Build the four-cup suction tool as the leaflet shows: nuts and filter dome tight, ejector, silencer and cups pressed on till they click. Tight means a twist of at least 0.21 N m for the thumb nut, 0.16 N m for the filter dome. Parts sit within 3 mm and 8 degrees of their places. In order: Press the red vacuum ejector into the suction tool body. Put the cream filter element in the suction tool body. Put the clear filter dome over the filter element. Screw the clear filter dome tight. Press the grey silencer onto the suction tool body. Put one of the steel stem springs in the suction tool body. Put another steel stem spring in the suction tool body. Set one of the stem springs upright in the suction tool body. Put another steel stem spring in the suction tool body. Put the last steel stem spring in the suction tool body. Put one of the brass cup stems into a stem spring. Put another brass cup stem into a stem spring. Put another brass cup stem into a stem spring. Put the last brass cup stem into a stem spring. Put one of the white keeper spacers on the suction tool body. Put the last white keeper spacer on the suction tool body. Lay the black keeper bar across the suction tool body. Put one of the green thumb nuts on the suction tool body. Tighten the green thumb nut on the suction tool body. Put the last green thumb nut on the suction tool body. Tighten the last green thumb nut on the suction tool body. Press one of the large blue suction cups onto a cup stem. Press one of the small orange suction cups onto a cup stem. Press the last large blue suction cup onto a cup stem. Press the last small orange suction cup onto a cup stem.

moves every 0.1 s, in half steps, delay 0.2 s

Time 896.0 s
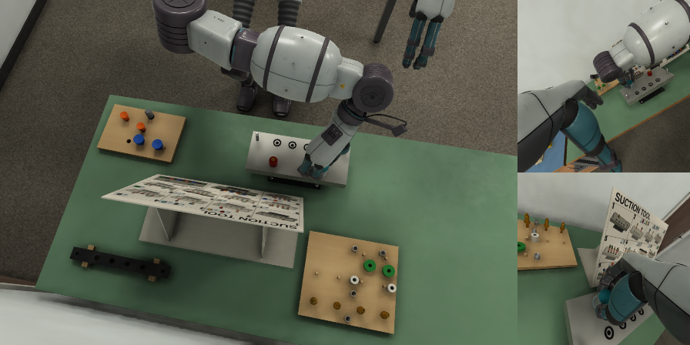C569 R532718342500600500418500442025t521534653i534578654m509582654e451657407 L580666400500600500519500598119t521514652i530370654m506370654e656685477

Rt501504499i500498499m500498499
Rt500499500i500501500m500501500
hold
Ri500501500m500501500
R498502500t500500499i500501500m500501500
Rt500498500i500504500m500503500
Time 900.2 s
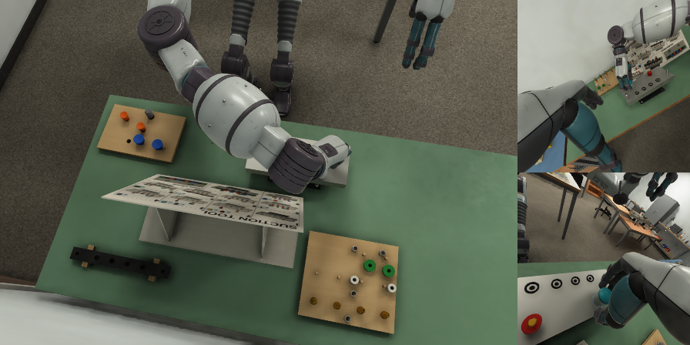C569 R531718342500600500582500558043t521526653i533589654m509590654e439671405 L579667400500600500519500598119t521514652i530370654m506370654e656685477

Rt500504500i500496500m500496500
hold
Rt500504500m500496500
Rt500503500i500497500m500496500
Rt500503500i500497500
Rt500503500i500497500m500496500
Rt500503500i500500501m500501500
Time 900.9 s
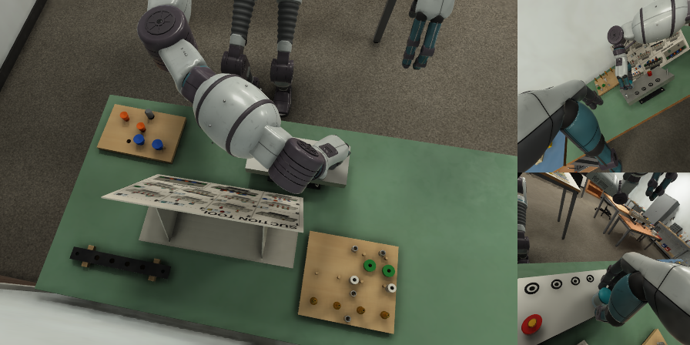C569 R531718342500600500582500558030t521533653i533584654m509583654e439671405 L580666400500600500519500598119t521514652i530370654m506370654e656685477

Rt500504500i500502500
Ri500499500m500498500
Rt501508498i500495499m500494499
Rt501513496i499491498m499491497
Rt501513496m499491497
Rt501515496i499492498m499491497
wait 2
R500498498500504500500
R500498498500510500500
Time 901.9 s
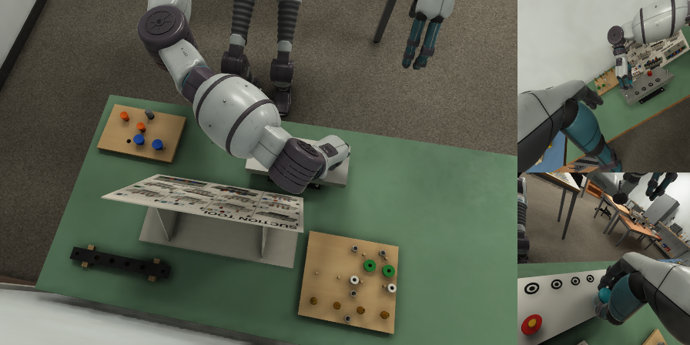C569 R531718342500600500582500558026t521535653i534582654m508582654e439671405 L580666400500600500519500598119t521514652i530370654m506370654e656685477

R498500500500518500500
R498500500500526500500
R498500500500532500500
R500500500500536500500e447494502
R500500500500538498500e446490504
